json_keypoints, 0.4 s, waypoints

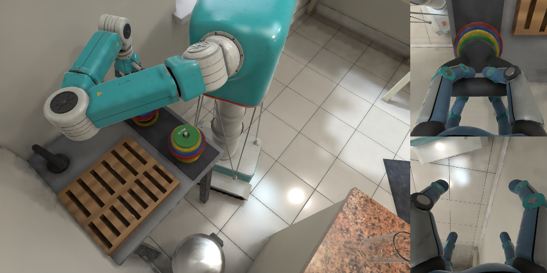R 151 -333 668, 0 0 -100, 53 -85 0, 109, tips 0 -61 123, 61 0 123, 0 62 124, -61 0 123. L 332 208 977, 0 0 -100, -39 92 0, 22, tips 0 16 122, 15 0 121, 0 -19 121, -19 0 121. Base. Camera -93 686 1670, 14 -45 -88, -94 -33 2
{"right": {"points": [151.3, -332.9, 787.9, 117.2, -278.1, 667.9, 185.8, -387.8, 668.0], "thumb": [0.0, -61.1, 123.3], "index": [61.2, 0.0, 123.3], "middle": [0.0, 61.6, 123.6], "ring": [-61.3, 0.0, 123.2]}, "left": {"points": [331.7, 207.8, 1096.6, 323.4, 227.3, 976.6, 340.0, 188.8, 976.5], "thumb": [0.0, 16.5, 121.7], "index": [15.4, 0.0, 120.8], "middle": [0.0, -18.9, 121.1], "ring": [-18.8, 0.0, 121.2]}, "base": [0.0, 0.0, 0.000]}

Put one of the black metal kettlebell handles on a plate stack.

{"right": {"points": [151.3, -333.2, 787.8, 117.4, -278.4, 667.7, 185.8, -387.9, 667.8], "thumb": [0.0, -61.0, 123.4], "index": [61.0, 0.0, 123.3], "middle": [0.0, 61.4, 123.6], "ring": [-61.5, 0.0, 122.8]}, "left": {"points": [331.9, 207.2, 1099.0, 318.1, 239.8, 979.0, 345.9, 175.1, 978.9], "thumb": [0.0, 34.5, 122.2], "index": [34.9, 0.0, 122.3], "middle": [0.0, -37.1, 122.5], "ring": [-37.0, 0.0, 122.6]}}
